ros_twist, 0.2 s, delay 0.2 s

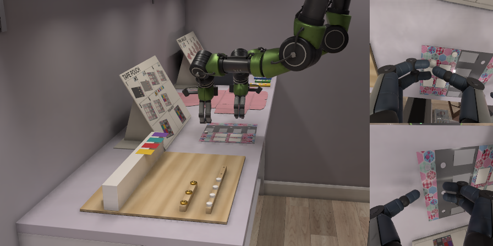R 457 -129 29, -5 21 -98, -22 95 21, 40, tips 0 -29 130, 12 28 130, -12 28 131. L 517 80 65, -1 1 -100, 25 -97 -1, 2, tips 0 10 129, 12 -11 131, -12 -6 129. Base. Camera -81 1583 562, 40 -87 -29, -91 -41 -3

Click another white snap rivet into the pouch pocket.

right_twist: {linear: {x: 0.000, y: 0.000, z: 0.000}, angular: {x: 0.00, y: 0.00, z: 0.00}}
right_gripper: {position: 0.040}
right_thumb: {thumb_x: 0.000, thumb_y: 0.000, thumb_z: 0.000}
right_index: {index_x: 0.000, index_y: 0.000, index_z: 0.000}
right_middle: {middle_x: 0.000, middle_y: 0.000, middle_z: 0.000}
left_twist: {linear: {x: -0.001, y: -0.003, z: -0.044}, angular: {x: 0.00, y: 0.00, z: 0.00}}
left_gripper: {position: 0.000}
left_thumb: {thumb_x: 0.000, thumb_y: 0.000, thumb_z: 0.000}
left_index: {index_x: 0.000, index_y: 0.000, index_z: 0.000}
left_middle: {middle_x: 0.000, middle_y: 0.000, middle_z: 0.000}
cmd_vel: {linear: {x: 0.000, y: 0.000}, angular: {z: 0.00}}
